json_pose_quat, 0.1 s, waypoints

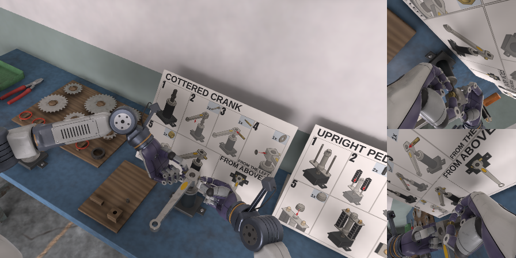R 564 -34 124, -2 100 0, 77 1 -64, 0, tips 18 35 106, 19 55 108, 6 45 62, -10 43 56, -22 42 51. L 564 -4 126, -2 -100 -1, -4 -1 100, 5, tips 17 -32 106, 18 -61 108, 6 -43 72, -10 -40 64, -22 -39 58. Base. Camera 109 -196 775, 66 28 -70, 48 -87 10
{"right": {"position": [0.564, -0.034, 0.124], "rotation": [0.643, -0.638, -0.305, -0.293], "gripper": 0.000, "thumb": [0.018, 0.035, 0.106], "index": [0.019, 0.055, 0.108], "middle": [0.006, 0.045, 0.062], "ring": [-0.010, 0.043, 0.056], "little": [-0.022, 0.042, 0.051]}, "left": {"position": [0.564, -0.004, 0.126], "rotation": [0.703, 0.711, -0.023, 0.006], "gripper": 0.005, "thumb": [0.017, -0.032, 0.106], "index": [0.018, -0.061, 0.108], "middle": [0.006, -0.043, 0.072], "ring": [-0.010, -0.040, 0.064], "little": [-0.022, -0.039, 0.058]}, "base": [0.000, 0.000, 0.000]}

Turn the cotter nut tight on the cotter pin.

{"right": {"position": [0.564, -0.034, 0.125], "rotation": [0.642, -0.639, -0.303, -0.296], "gripper": 0.001, "thumb": [0.019, 0.040, 0.104], "index": [0.020, 0.049, 0.105], "middle": [0.006, 0.045, 0.063], "ring": [-0.010, 0.041, 0.057], "little": [-0.021, 0.041, 0.052]}, "left": {"position": [0.564, -0.005, 0.128], "rotation": [0.679, 0.695, 0.158, -0.176], "gripper": 0.004, "thumb": [0.017, -0.031, 0.106], "index": [0.018, -0.057, 0.108], "middle": [0.006, -0.043, 0.074], "ring": [-0.010, -0.040, 0.066], "little": [-0.022, -0.039, 0.060]}, "base": [0.000, 0.000, 0.001]}
